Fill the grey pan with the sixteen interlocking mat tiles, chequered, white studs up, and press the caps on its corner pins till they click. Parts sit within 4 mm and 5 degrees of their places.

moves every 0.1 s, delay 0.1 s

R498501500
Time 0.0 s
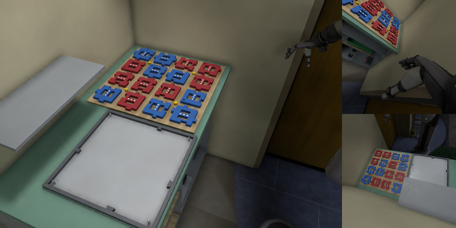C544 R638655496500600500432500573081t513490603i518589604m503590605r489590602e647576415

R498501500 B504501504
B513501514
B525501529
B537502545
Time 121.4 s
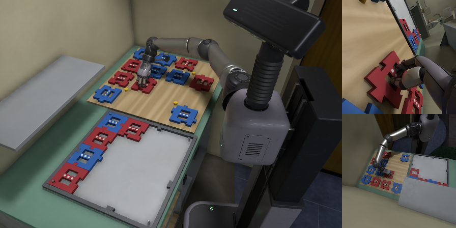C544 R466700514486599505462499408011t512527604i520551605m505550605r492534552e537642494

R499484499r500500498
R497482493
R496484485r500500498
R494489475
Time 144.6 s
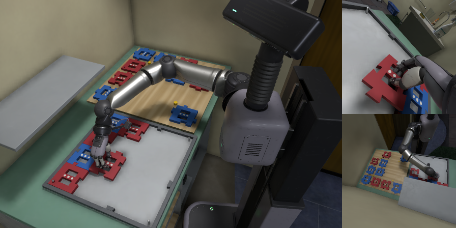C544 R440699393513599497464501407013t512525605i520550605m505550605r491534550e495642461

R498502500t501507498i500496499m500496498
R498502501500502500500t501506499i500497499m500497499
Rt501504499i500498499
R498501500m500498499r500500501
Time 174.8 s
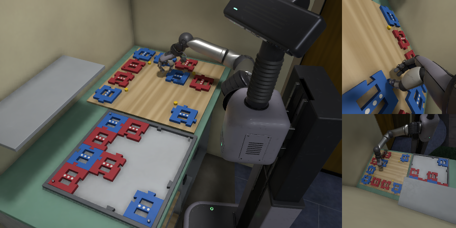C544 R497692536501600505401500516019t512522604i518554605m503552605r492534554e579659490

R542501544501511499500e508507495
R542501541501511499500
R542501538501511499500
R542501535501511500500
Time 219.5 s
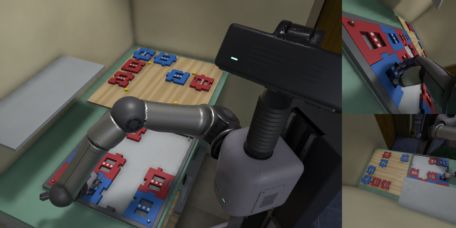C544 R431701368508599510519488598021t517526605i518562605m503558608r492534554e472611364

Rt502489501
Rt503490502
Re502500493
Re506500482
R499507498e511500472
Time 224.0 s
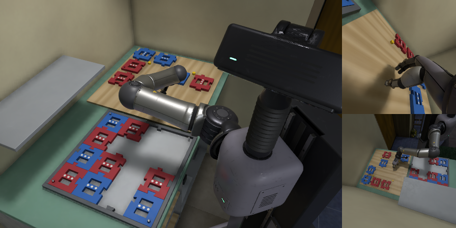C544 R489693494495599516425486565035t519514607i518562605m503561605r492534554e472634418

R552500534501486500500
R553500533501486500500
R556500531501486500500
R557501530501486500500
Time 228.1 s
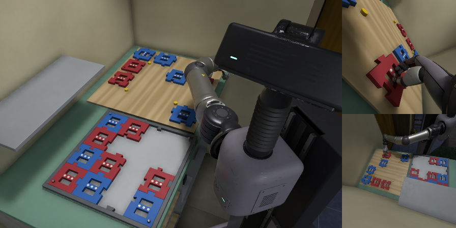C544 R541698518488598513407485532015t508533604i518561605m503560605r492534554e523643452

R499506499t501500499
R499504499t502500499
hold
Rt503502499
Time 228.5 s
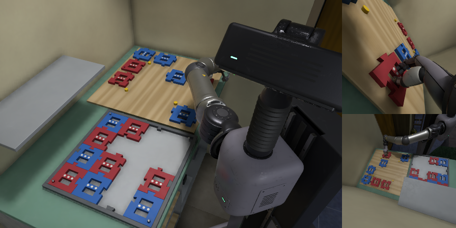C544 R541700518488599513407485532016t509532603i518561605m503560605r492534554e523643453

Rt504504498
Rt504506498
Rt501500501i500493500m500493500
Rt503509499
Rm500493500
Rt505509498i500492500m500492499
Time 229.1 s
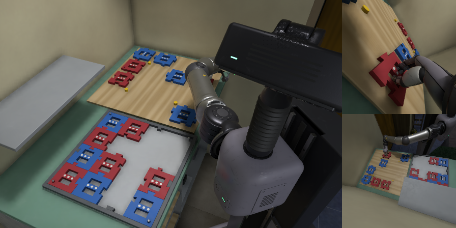C544 R541700518488598513407485532012t511533604i518559606m503558606r492534554e523643453

Ri500492499m500491498
Rt506508498
hold
Rt505509497
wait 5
R500497498
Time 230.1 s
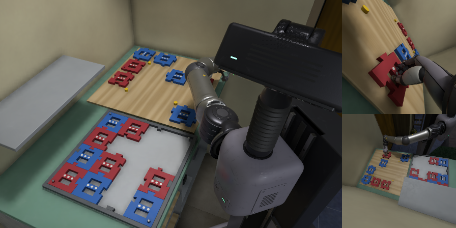C544 R541700518488598513406485532011t513534605i518558607m503557607r492534554e523643453

R500492498
R500485498
R498481498
R491482497500502500500t497511496
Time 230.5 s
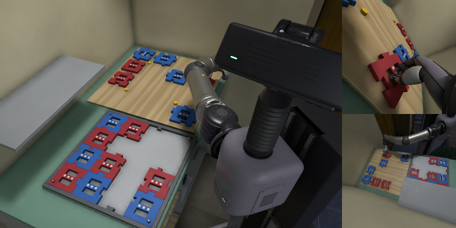C544 R541696517488599513407485532011t517532605i518558607m503554607r492534554e522642452

R481486497500504500500t495511496m500495499
R469490495500507500500t493511496
R459492493500510500500t494512495m500494498
R450493489500512500500t497512496
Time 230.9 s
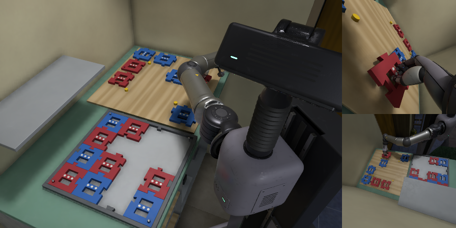C544 R533692517489599513409485538011t511532605i518557606m502556608r492534554e512641450

R444493486500513500500t502512496i500495499m501492497
R440494482500513500500e443482467
R439495479500514500500
R441495476500514500500
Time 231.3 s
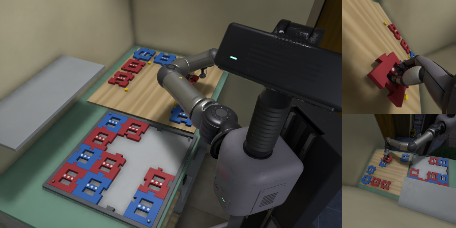C544 R514690512491599515416485551011t512532605i518556606m503555607r492534554e493637440

R443496474500514500500
R444499471500514500500
R445501469500514500500
R446501464500514500500
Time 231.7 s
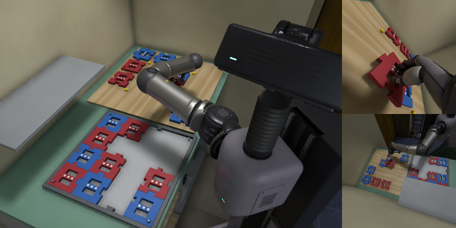C544 R496689503494599516425485564011t512532605i518556606m503555607r492534554e477633425

R448501460500514500500
R450501457500514500500
R452501456500514500500
R456501453500513499500
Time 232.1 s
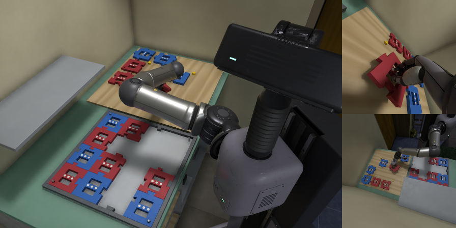C544 R482690492496598517435485574011t512532605i518556606m503555607r492534554e469630409

R459501451500513499500e489491429
R461500448500513500500
R462500446500514500500
R464501445500514500500
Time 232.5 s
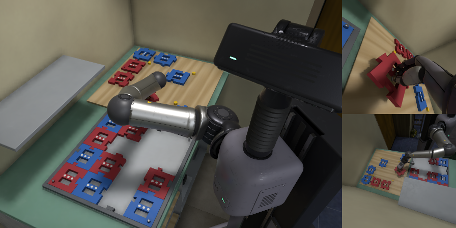C544 R467690474499599517448485584011t512532605i518556606m503555607r492534554e464626381

R467501445500513500500
R470501444500513500500e522468446
R473501444500513499500e528457459
R477501446500513499500e534439482
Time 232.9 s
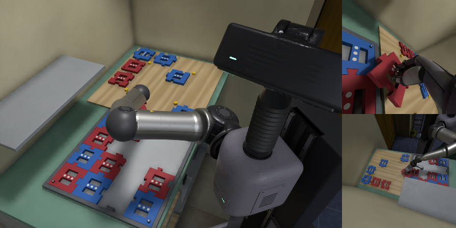C544 R457690456502599517462485591011t512532605i518556606m503555607r492534554e470618362

R480499450501512500500e541418518
R481498449501511501500
R483498445501511501500
R485503439500511500500
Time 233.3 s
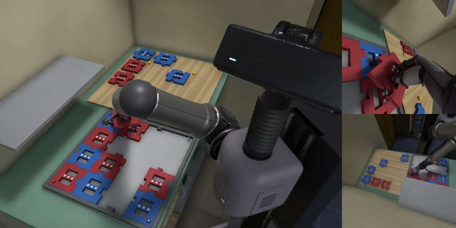C544 R451689439503598517475484595011t512532605i518557606m503555607r492534554e483594368

R487503436499512499500
R489500436499513499500e515487499
R491501437499513499500e510493495
R493502438499513499500e506498490
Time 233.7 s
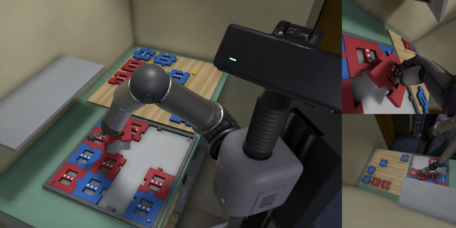C544 R447689419506598517488484598011t512532605i518556606m503555607r492534554e487590368

R495503437499513499500e504501486
R498503436499513499500e504503483
R501503436500513500500e504505482
R503504436500513500500e503506480
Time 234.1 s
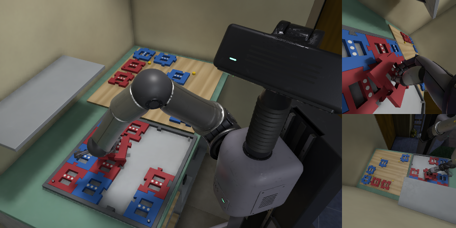C544 R446689398508598516502484599011t512532605i518557606m503555607r492534554e488591362

R505504437500513500500e503507480
R507505438499513499500
R509511438499513499500
R510514441499513499500e498515480
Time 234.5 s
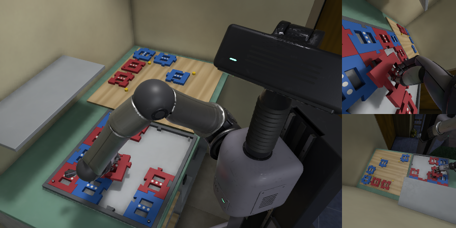C544 R448689380510598515515484598011t512532605i518556606m503555607r492534554e489593357

R510517446500512500500e493516487
R509517455500510500500e490514494
R507516465500508500500
R505514476499506500500
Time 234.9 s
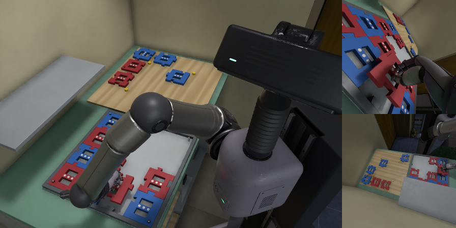C544 R452692363512598513527484595011t512532605i518556606m503555607r492534554e487598352

R502514487
R501512495
R500511500
R500509501
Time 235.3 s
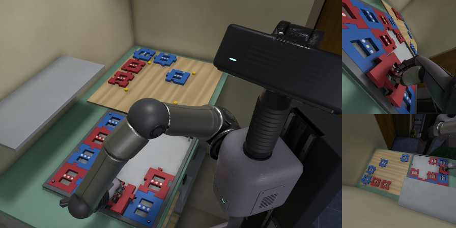C544 R453695358512598512531485594011t512532605i518557606m503555607r492534554e486601350

hold
hold
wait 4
R499507501
R499509502
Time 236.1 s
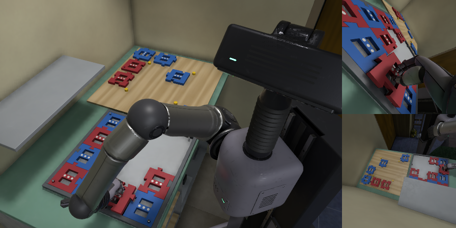C544 R453696358513599512531485594011t512532605i518557606m503555607r492534554e486601350

hold
hold
R500506501
hold
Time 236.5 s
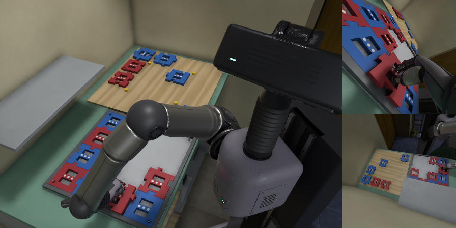C544 R453697359513598512531485594011t512532605i518557606m503555607r492534554e485601350

hold
R499505500
hold
R499505501499500501500
R500506502498499502500
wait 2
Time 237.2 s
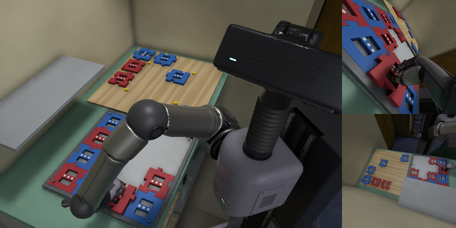C544 R453697359511599511531486594011t512532605i518557606m503555607r492534554e486601350

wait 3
R500505501
R500506500
R500507500
R500509500
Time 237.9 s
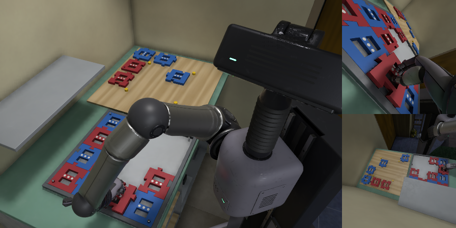C544 R453697359511599510530487594011t512532605i518557606m503555607r492534554e486601350

R499510500
hold
hold
hold
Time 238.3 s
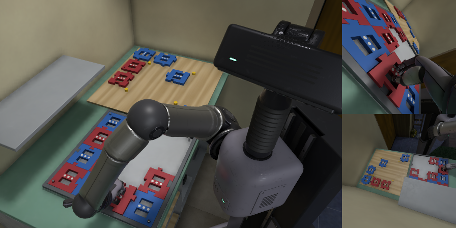C544 R453698359511599510530487594011t512532605i518556606m503555607r492534554e485601350

R499506501499500501500
R499506501497500501500
R499505501496500502500
R499505501495500501500
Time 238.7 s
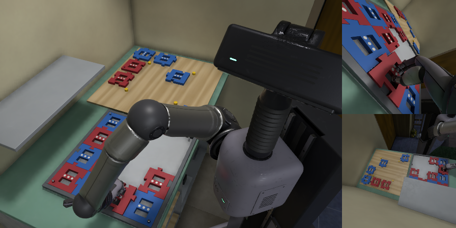C544 R453698359510599509530488595011t512532605i518556606m503555607r492534554e486600350

R499505501496500501500
R499505501496500501500
hold
R499506500
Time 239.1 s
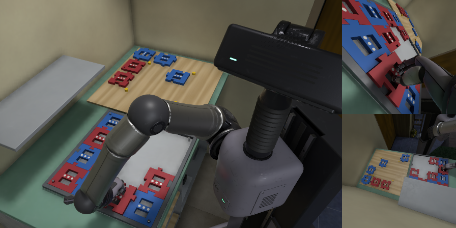C544 R453698359508600505531493595011t512532605i518556606m503555607r492534554e486599352

hold
hold
hold
R499505501
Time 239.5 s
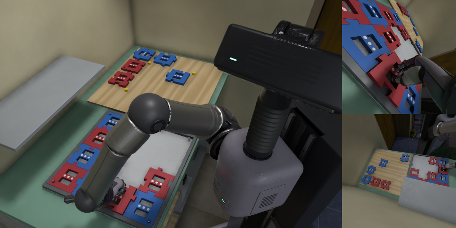C544 R453698359508600504531494595011t512532605i518556606m503555607r492534554e486599352

hold
hold
R498506501
hold
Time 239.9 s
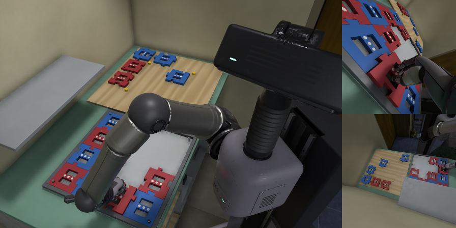C544 R453698359508600504531494595011t512532605i518556606m503555607r492534554e486599352

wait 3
R498505500500499500500
hold
R499506500
hold
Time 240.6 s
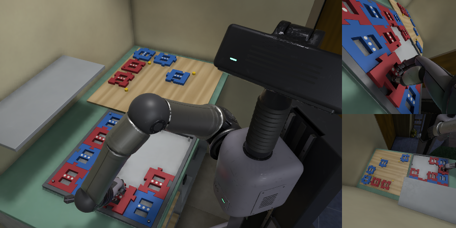C544 R453698359508600504530494595011t512532605i518556606m503555607r492534554e486599352

hold
R499506500
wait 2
R499506500
hold
R499507500
hold
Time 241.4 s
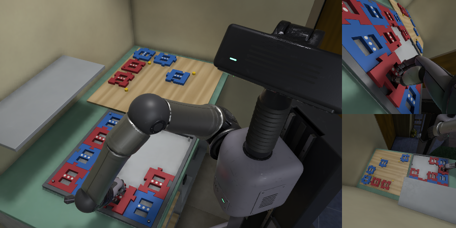C544 R453699359508600504530494595011t512532605i518557606m503555607r492534554e486599352

hold
R499506500
R499507500
hold
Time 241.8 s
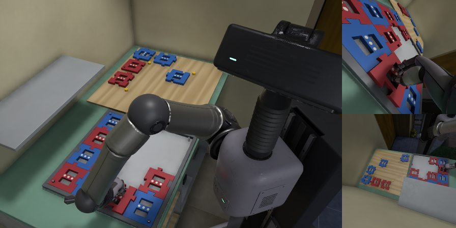C544 R453699359508600504530494595011t512532605i518557606m503555607r492534554e486599352

hold
R499506500
hold
hold
